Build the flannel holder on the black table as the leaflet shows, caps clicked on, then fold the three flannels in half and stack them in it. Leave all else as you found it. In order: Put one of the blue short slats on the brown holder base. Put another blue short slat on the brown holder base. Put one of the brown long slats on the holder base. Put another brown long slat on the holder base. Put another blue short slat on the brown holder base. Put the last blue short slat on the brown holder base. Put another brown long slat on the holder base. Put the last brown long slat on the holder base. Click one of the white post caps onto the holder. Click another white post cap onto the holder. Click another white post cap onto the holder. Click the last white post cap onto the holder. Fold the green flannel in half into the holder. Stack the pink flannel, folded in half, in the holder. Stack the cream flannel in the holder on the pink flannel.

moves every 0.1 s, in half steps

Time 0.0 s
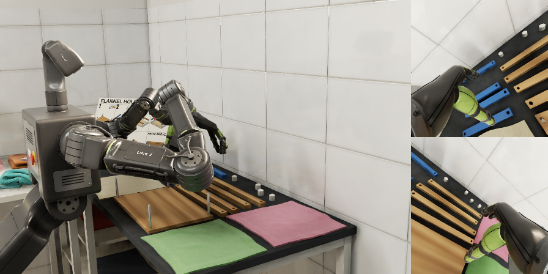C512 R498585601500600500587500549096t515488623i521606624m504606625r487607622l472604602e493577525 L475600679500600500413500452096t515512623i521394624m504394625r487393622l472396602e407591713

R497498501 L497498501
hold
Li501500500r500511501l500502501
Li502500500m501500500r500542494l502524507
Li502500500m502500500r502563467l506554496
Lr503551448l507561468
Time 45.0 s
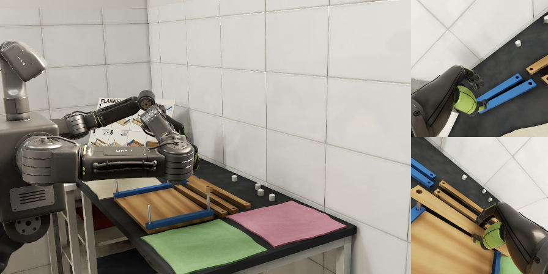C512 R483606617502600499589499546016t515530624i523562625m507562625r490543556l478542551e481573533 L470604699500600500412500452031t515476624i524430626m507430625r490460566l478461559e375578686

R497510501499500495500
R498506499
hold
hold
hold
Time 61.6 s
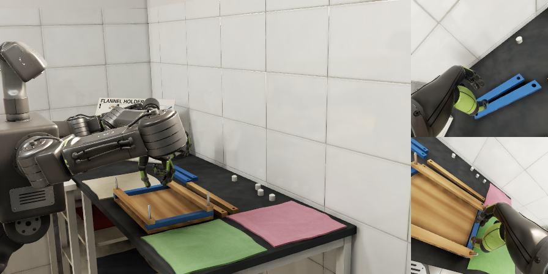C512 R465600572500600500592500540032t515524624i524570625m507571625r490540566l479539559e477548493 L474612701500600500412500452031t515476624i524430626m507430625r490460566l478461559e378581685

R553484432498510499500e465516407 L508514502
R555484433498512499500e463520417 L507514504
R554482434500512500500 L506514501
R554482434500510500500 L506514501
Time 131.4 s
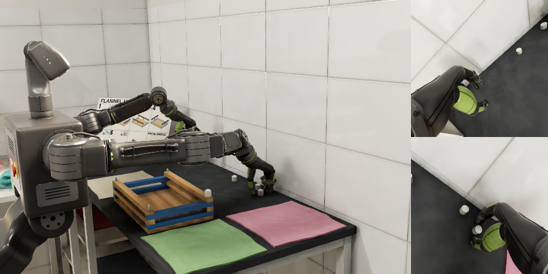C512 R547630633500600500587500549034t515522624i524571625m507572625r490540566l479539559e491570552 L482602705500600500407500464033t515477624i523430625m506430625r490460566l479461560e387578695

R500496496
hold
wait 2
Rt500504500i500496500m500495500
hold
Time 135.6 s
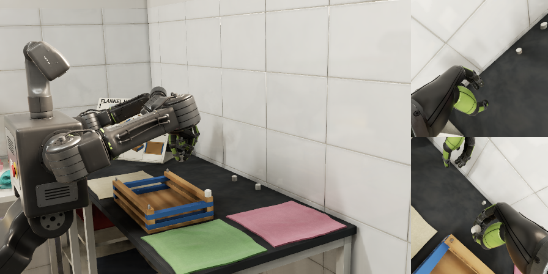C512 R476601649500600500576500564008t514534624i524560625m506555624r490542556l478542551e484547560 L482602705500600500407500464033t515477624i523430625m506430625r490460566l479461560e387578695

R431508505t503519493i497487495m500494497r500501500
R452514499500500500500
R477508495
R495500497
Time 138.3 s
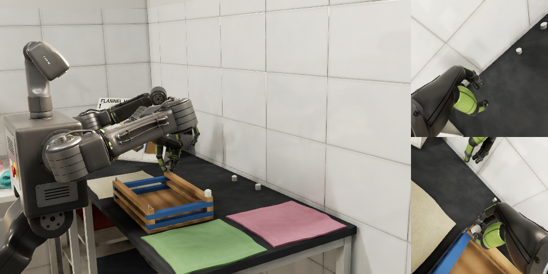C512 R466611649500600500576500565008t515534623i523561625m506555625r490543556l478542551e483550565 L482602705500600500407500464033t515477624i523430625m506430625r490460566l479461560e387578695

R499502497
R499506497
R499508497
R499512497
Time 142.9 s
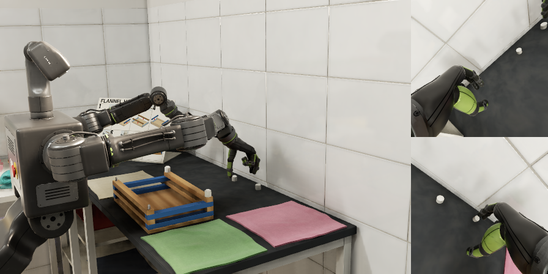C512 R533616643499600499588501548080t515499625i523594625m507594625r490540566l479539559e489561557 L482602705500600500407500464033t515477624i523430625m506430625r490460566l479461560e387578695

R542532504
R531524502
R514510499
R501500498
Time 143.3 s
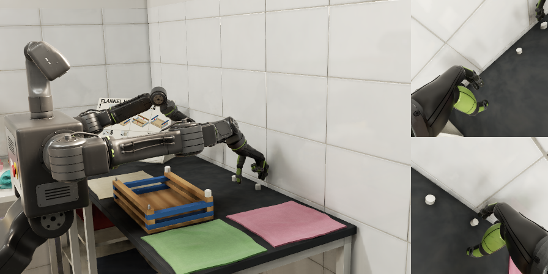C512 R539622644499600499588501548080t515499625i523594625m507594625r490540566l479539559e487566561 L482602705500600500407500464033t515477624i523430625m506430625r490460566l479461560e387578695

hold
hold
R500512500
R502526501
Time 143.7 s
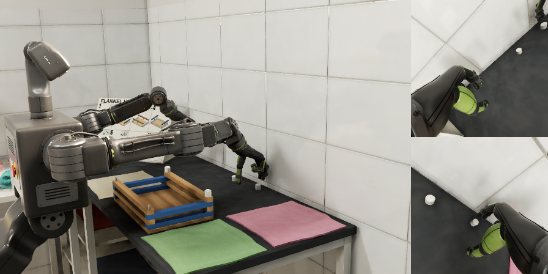C512 R540623644500600499588501548080t515499625i523594625m507594625r490540566l479539559e487567562 L482602705500600500407500464033t515477624i523430625m506430625r490460566l479461560e387578695

R500534500
R500530500
R499518497
R498504496
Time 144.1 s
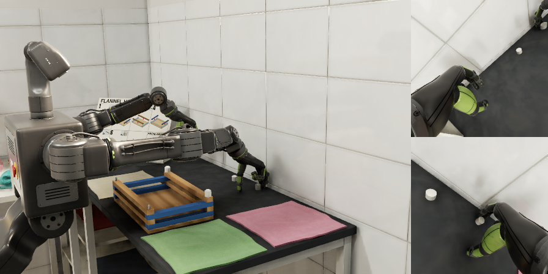C512 R540629645500600499588501548080t515499625i523594625m507594625r490540566l479539559e486570563 L482602705500600500407500464033t515477624i523430625m506430625r490460566l479461560e387578695

hold
hold
Rt500504500i500495500m500495500
hold
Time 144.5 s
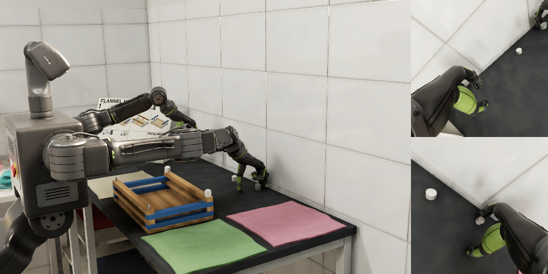C512 R540629644500600499588501548075t515501625i523591625m507592625r490540566l479539559e486570563 L482602705500600500407500464033t515477624i523430625m506430625r490460566l479461560e387578695

Rt500504500i500495500m500495500
Rt500504500i500495500m500495500
Rt500504500i500495500m500495500
Rt500504500i500495500m500495500
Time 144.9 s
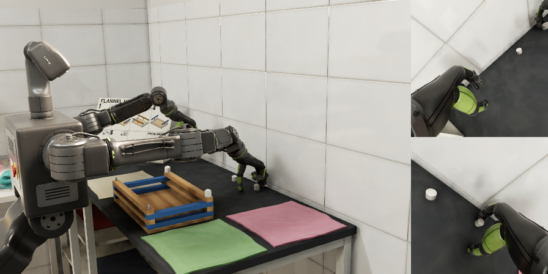C512 R540629644500600499588501548064t515506625i523585625m507586625r490540566l479539559e486570563 L482602705500600500407500464033t515477624i523430625m506430625r490460566l479461560e387578695

Rt500504500i500495500m500495500
Rt500504500i500495500m500495500
Rt500504500i500495500m500495500
Rt500504500i500495500m500495500
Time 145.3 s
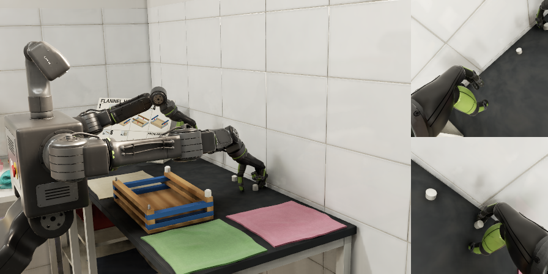C512 R540629644500600499588501548053t515511625i523579625m507580625r490540566l479539559e486570563 L482602705500600500407500464033t515477624i523430625m506430625r490460566l479461560e387578695

Rt500504500i501495500m500495500
Rt500504500i501495500m500495500
Rt500504500i500495500m500495500
Rt500504500i500495500m500495500
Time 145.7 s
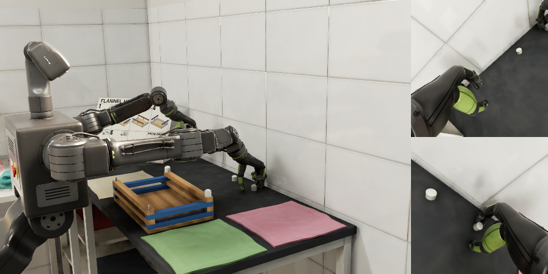C512 R540629645500600499588501548042t515515625i524572625m507573625r490540566l479539559e486570563 L482602705500600500407500464033t515477624i523430625m506430625r490460566l479461560e387578695

Rt500505500i500495500m500495500
Rt500505500i500495500m500495500
Rt500505500i500495500m500495500
Rt500505500i500495500m500495500
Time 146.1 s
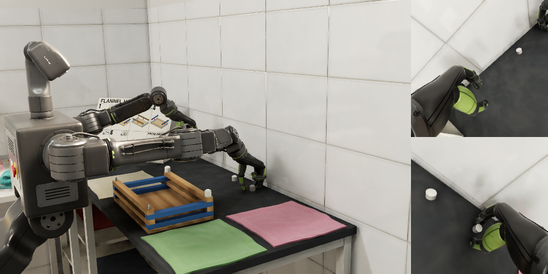C512 R540629645500600499588501548031t515521625i524566625m507567625r490540566l479539559e486570563 L482602705500600500407500464033t515477624i523430625m506430625r490460566l479461560e387578695

Rt500505500i500495500m500495500
Rt500505500i500495500m500495500
Rt500506500i500495500m500495500
Rt500506500i500494500m500495500
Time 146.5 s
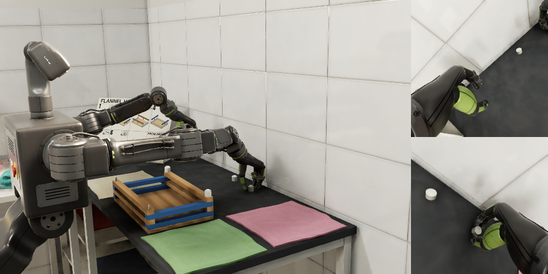C512 R540629644500600499588501548018t516527625i524560626m506561625r490540566l479539559e486570563 L482602705500600500407500464033t515477624i523430625m506430625r490460566l479461560e387578695

Rt500506500i500494500m500495500
Rt499506500i500494500m500495500
Rt500503499i499498499m500499499
Rt500508497i499497498m499498498r500500499l500500499
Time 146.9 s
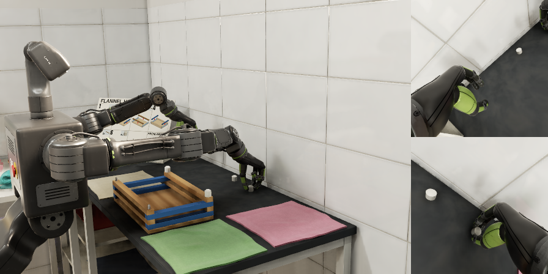C512 R540629645500600499588501548014t515529625i524557626m507559625r490540565l479539559e486570563 L482602705500600500407500464033t515477624i523430625m506430625r490460566l479461560e387578695

Rt501513496i498496498m499496498r500500497l501500497
Ri499495498m500495498
Ri499494498m500494498r500500497
R498496496t502513497i499492498m500493497r500500497l500500498
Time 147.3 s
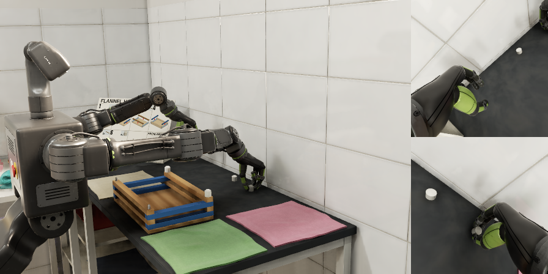C512 R540629644500600499588501548012t515531624i524557625m506559625r490540562l479539556e486570563 L482602705500600500407500464033t515477624i523430625m506430625r490460566l479461560e387578695

R498482496t503520493i498489496m499489495l500500498
R496468495t503522492i497489495r500500497l500501498
R496462495t503523492i497488495m499488494r500500497l501501498
R491464495l500501498
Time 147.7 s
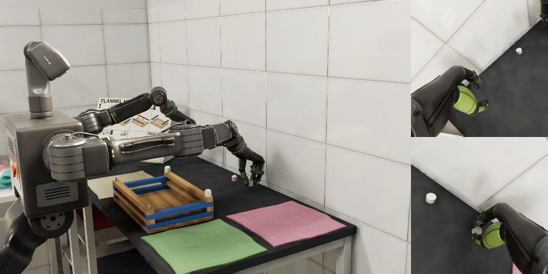C512 R539623644500600499588500548010t515532624i524556625m506558625r491540559l479540553e487567562 L482602705500600500407500464033t515477624i523430625m506430625r490460566l479461560e387578695

R476458490r499501498l500501498
R459452487
R450446486
R448446485r500501499l500501499
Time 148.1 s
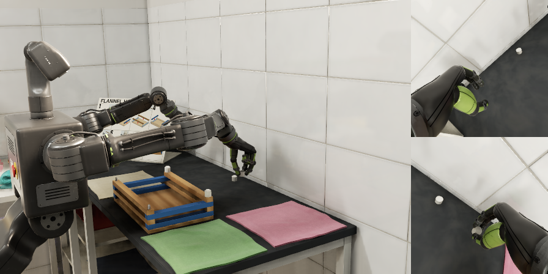C512 R531613642500600500588500548010t515532624i524556625m506558625r490541557l479541552e489560556 L482602705500600500407500464033t515477624i523430625m506430625r490460566l479461560e387578695

R448448485
R445452486502498501500
R429464485502490501500r500502499
R416480484499480502500
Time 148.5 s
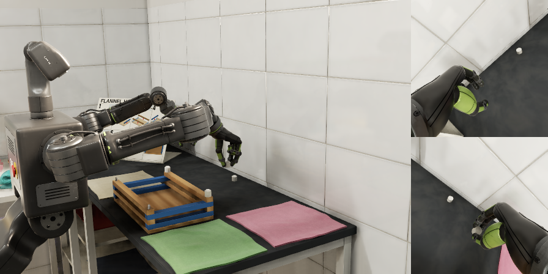C512 R517605639500600500585500553010t515532624i524556625m506558625r490543556l478542551e491553549 L482602705500600500407500464033t515477624i523430625m506430625r490460566l479461560e387578695

R409488485499476502500
R406488485499478502500
R407488484499478502500
R404488484500476500500
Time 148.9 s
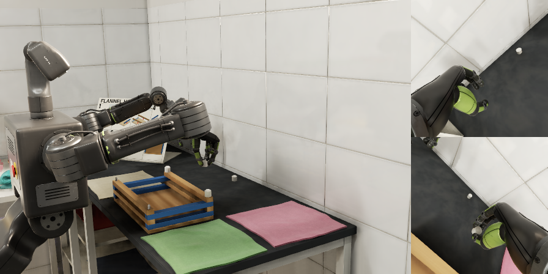C512 R497603636500600500575500566010t515532624i524556625m506558625r490543556l478542551e492549543 L482602705500600500407500464033t515477624i523430625m506430625r490460566l479461560e387578695

R404488484500476500500
R404488484499476502500
R409488485499476502500
R407488484499476502500
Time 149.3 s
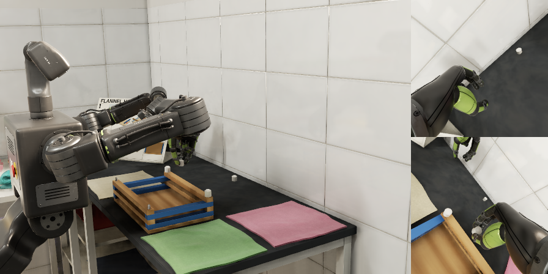C512 R476600633500600500562500579010t515532624i524556625m506558625r490543556l478542551e491547542 L482602705500600500407500464033t515477624i523430625m506430625r490460566l479461560e387578695

R406488485499478502500
R405490487500478500500
R405490487500476500500
R407492484499476502500
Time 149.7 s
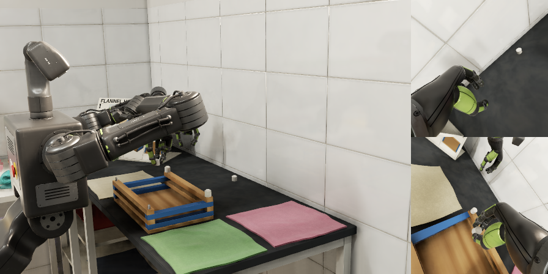C512 R456599630500600500547500588010t515532624i524556625m505558625r490543556l478542551e490544545 L482602705500600500407500464033t515477624i523430625m506430625r490460566l479461560e387578695

R416496489499480502500
R426500495500484500500i497487495m500489495
R431504498502484501500
R432504496502484501500
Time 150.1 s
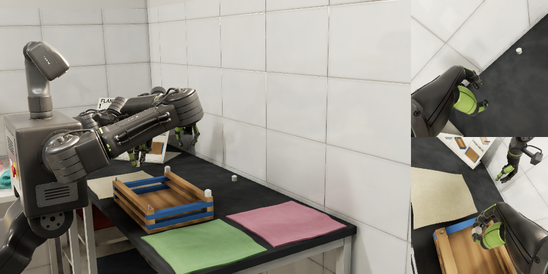C512 R440599629500600500535500594010t515532624i525556625m506558625r490543556l478542551e487542551 L482602705500600500407500464033t515477624i523430625m506430625r490460566l479461560e387578695

R432504496499486502500
R432504496499486502500
R437510500
R445514502500496500500
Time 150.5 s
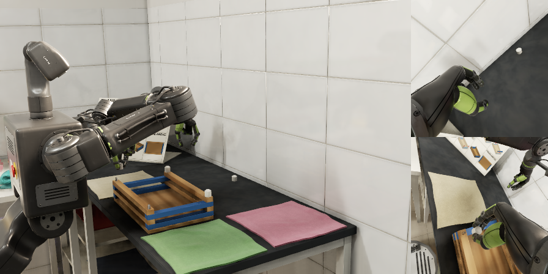C512 R426601628500600500528501596010t515532624i525556625m506558625r490543556l478542551e483542560 L482602705500600500407500464033t515477624i523430625m506430625r490460566l479461560e387578695

R467510501
hold
hold
hold
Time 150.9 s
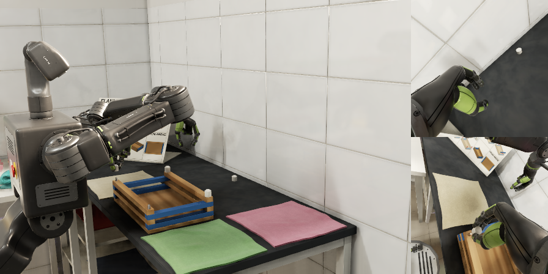C512 R423602629500600499527501596010t515532624i525556625m506557625r490543556l478542551e481542563 L482602705500600500407500464033t515477624i523430625m506430625r490460566l479461560e387578695

R499504497
R499510497
R499514497
R500514496
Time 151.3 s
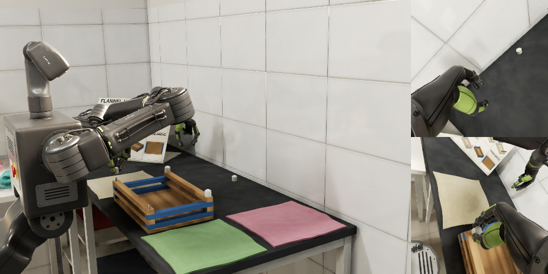C512 R423605629500600499527501596010t515532624i525556625m506557625r490543556l478542551e481543564 L482602705500600500407500464033t515477624i523430625m506430625r490460566l479461560e387578695

R499514495
R499512495
R499508497
hold
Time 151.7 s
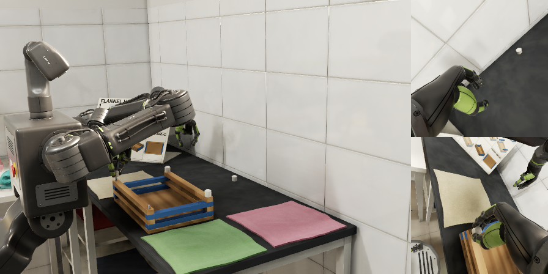C512 R423607628500600499527501596010t515532624i525556625m506557625r490543556l478542551e481545564 L482602705500600500407500464033t515477624i523430625m506430625r490460566l479461560e387578695

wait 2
Rt504523492i496486494
R498500496
R498502496
R499506497
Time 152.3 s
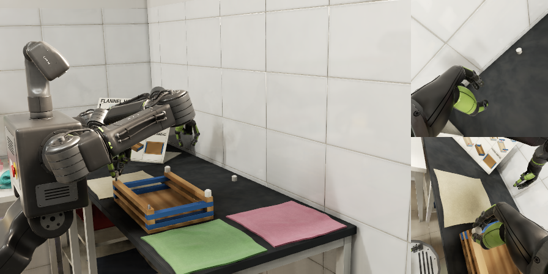C512 R423608628500600499527501596010t515532624i524556625m506557625r490543556l478542551e481545564 L482602705500600500407500464033t515477624i523430625m506430625r490460566l479461560e387578695

R499508497
R499508497
R499508497e499498502
R499506497
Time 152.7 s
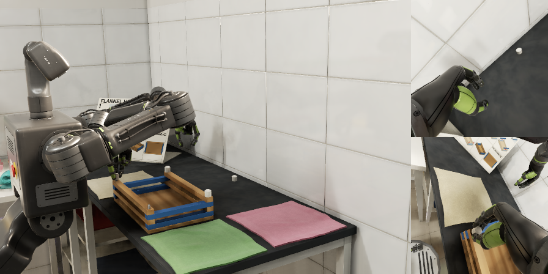C512 R423610628500600499527501596010t515532624i524556625m506557625r490543556l478542551e481545565 L482602705500600500407500464033t515477624i523430625m506430625r490460566l479461560e387578695

R498502496
hold
hold
R499502497t503516495i498489496m500492497
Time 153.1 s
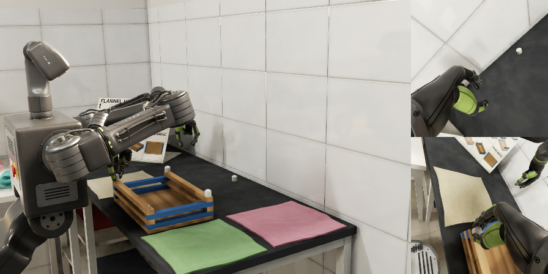C512 R423610628500600499527501596010t515532624i524556625m506557625r490543556l478542551e481545565 L482602705500600500407500464033t515477624i523430625m506430625r490460566l479461560e387578695

R499506497
R499506497
R499510497t503519494i497489496
R499512497500500500500t503521493i496488495m499491496
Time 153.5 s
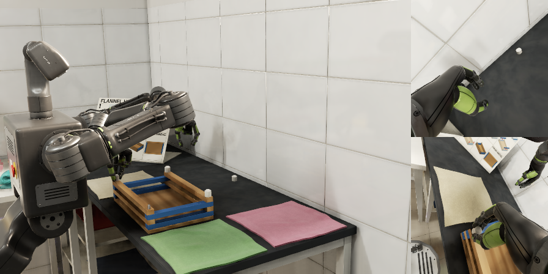C512 R423611628500600500527500596010t515531624i525555625m506557625r490543556l478542551e481546565 L482602705500600500407500464033t515477624i523430625m506430625r490460566l479461560e387578695

R498514496t504523491i496487494m499490495
hold
Ri497488495
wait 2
R500506496
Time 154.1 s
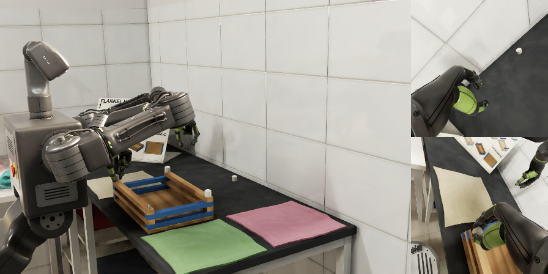C512 R423611629500600500527500596010t515531624i523555625m505557624r490543556l478542551e481546565 L482602705500600500407500464033t515477624i523430625m506430625r490460566l479461560e387578695

R500500496
R500494496
R500490496
R499490497
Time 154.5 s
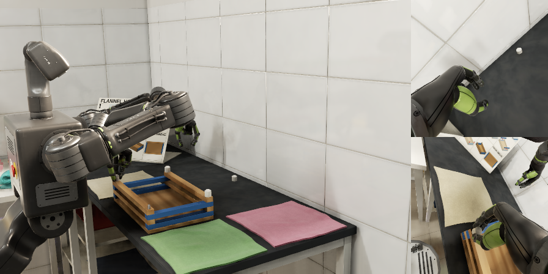C512 R423611628500600499527501596010t515531624i523556625m505557625r490543556l478542551e481546565 L482602705500600500407500464033t515477624i523430625m506430625r490460566l479461560e387578695

hold
R499492497
hold
hold
R499492497
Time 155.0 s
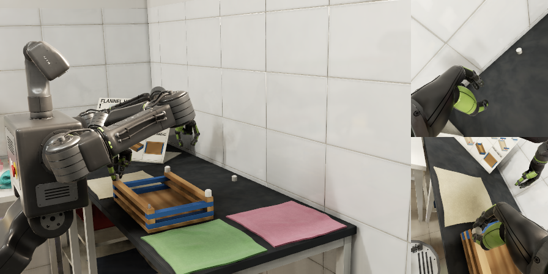C512 R423610628500600500527500596010t515531624i523556625m505557625r490543556l478542551e481545565 L482602705500600500407500464033t515477624i523430625m506430625r490460566l479461560e387578695

R499490497
hold
hold
hold
R498498499
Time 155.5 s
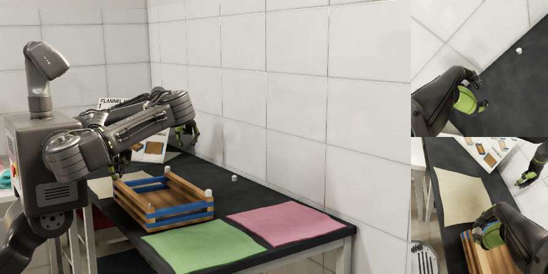C512 R423610628500600500527500596010t515531624i523556625m505557625r490543556l478542551e481545565 L482602705500600500407500464033t515477624i523430625m506430625r490460566l479461560e387578695

R497500498
R498502496
R498502496t503524492
hold
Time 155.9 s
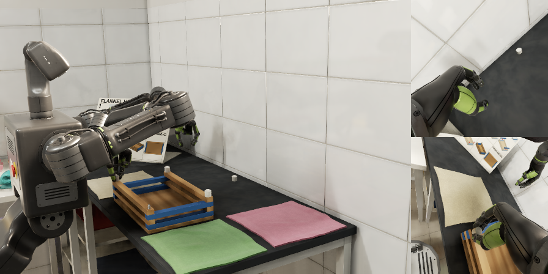C512 R423611628500600500527500596010t515531624i523556625m505557625r490543556l478542551e481546565 L482602705500600500407500464033t515477624i523430625m506430625r490460566l479461560e387578695

hold
Rt502512497i499493498m500495498
R499496497t500500499i500499500m500499500
Rt500498500i500502500m500502500
R499494497t500496500i500504500m500504500
R499474497t501491500i501514500m500512500r500499502l500499501
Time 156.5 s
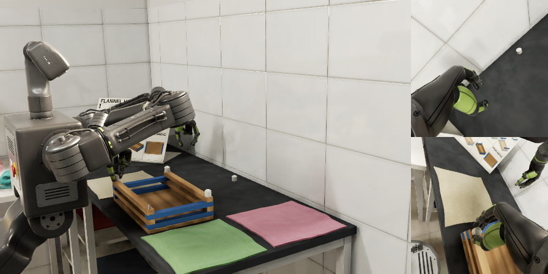C512 R423610628500600500527500596018t514527624i523559626m505560625r490543556l478542551e481545565 L482602705500600500407500464033t515477624i523430625m506430625r490460566l479461560e387578695

R499456497t501489500i500516499m501514500r500496504l501498505
R499468497t500495500i500510499m501509500r500499505l500499503
R499488497t500501500i500503500r500499503l501498504
Rr500501504l501498503
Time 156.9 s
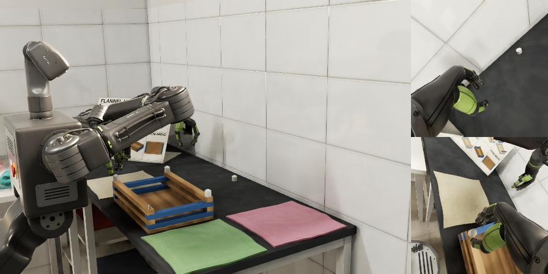C512 R423605628500600500527500596036t515521624i524572625m506572625r490541561l479539556e481542564 L482602705500600500407500464033t515477624i523430625m506430625r490460566l479461560e387578695

Rt500502500
Rr500501503l500500502
Rr500500502
R514492492500506500500l500500501 L504498493t500512500i500488500m500487500
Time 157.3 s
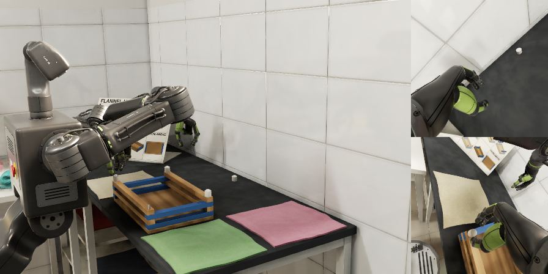C512 R423605628500600499528501596034t515522624i524571626m506572625r490541564l479539558e481542564 L482602705500600500407500464033t515477624i523429625m506429625r490460566l479461560e387578695

R540482484500516500500r500499501l500500501 L515502486500498500500t500514500i500486500m500486500
R558476477500522500500r500499501 L524504479500496500500
R564474475500522500500 L526506476500496500500t500505500
R563474477500522500500 L526506476500496500500
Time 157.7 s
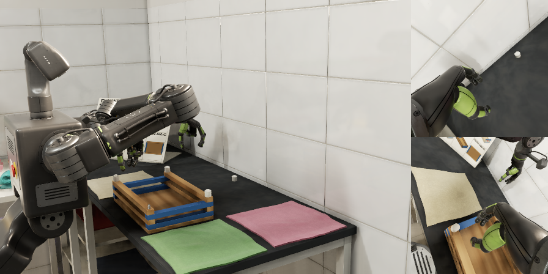C512 R436600624499600500542501591034t515522624i524571626m506572625r490540566l479539559e485540555 L487603701500600500408500462060t515491624i523416625m506416625r490460566l479461560e391578693

R563474477500522500500 L523506477500496500500
R564478468501522498500 L522504478
R562486451501522498500 L523504477503496499500
R561490441500520500500 L526504476
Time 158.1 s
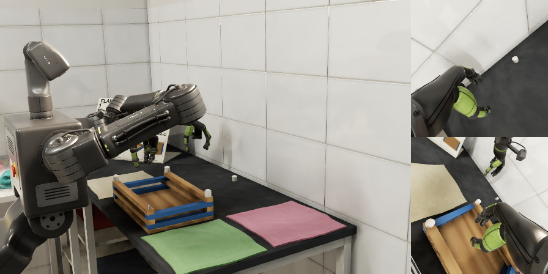C512 R450596617500600500557500582034t515522624i524571626m506572625r490540566l479539559e489539542 L492605697500600500409500459060t515491624i523416625m506416625r490460566l479461560e396579691

R562492437498520499500 L526506476500496500500
R562492437498520499500 L525506478500496500500
R562490439500520500500 L522506478500496500500
R562490439500520500500 L523504477500496500500
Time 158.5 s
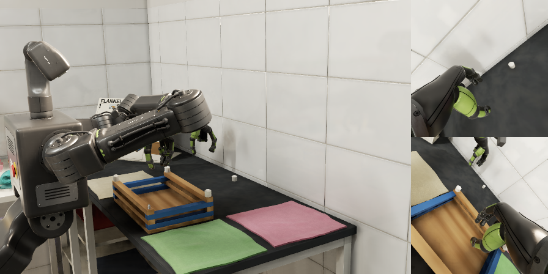C512 R464594604499600500568500573034t515522624i524571626m506572625r490540566l479539559e492540525 L498607692500600500410500457060t515491624i523416625m506416625r490460566l479461560e402579688

R559492440498520499500 L522504478
R561492441498520499500e494510424 L522504478501496498500
R561492441500520500500e489510421 L524506479501496498500
R561492441500520500500 L524506479500496500500
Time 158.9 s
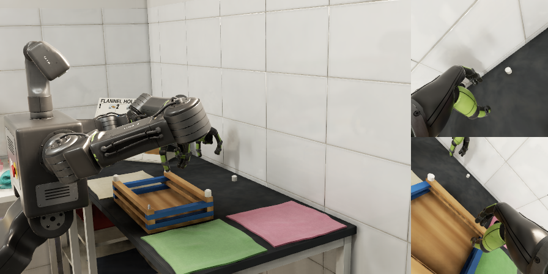C512 R478593591499600500579500562034t515522624i524571626m506572625r490540566l479539559e491543507 L504609688500600500411500454060t515491624i523416625m506416625r490460566l479461560e407580685

R563490442498518499500 L523506477500496500500
R563490442498518499500 L522506478
R562490439500520500500 L524506479500496500500
R556492438501520498500 L524508479
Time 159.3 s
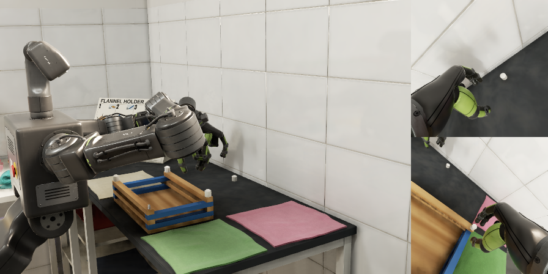C512 R492591578499600500587501550034t515522624i524571626m506572625r490540566l479539559e487547492 L509610684500600500412500452060t515491624i523416625m506416625r490460566l479461560e413580681

R547492433501518498500 L523514481
R541492431498516499500 L520518482501500498500
R540492433498514499500 L521518480
R540494433500514500500e465518449 L520518482
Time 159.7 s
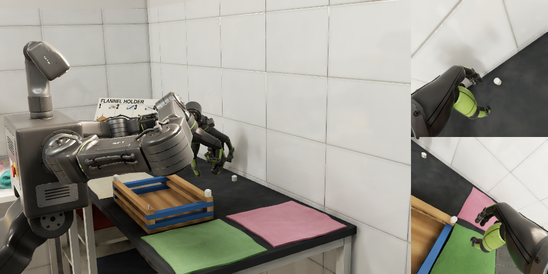C512 R502590564500600500592500539034t515522624i524571626m506572625r490540566l479539559e481553479 L515615680500600500412500452060t515491624i523416625m506416625r490460566l479461560e417581676

R541494431500516500500e464516451 L522518483
R541494431498516499500 L522518483
R540496433498516499500 L520518482
R540496433500516500500 L520520482
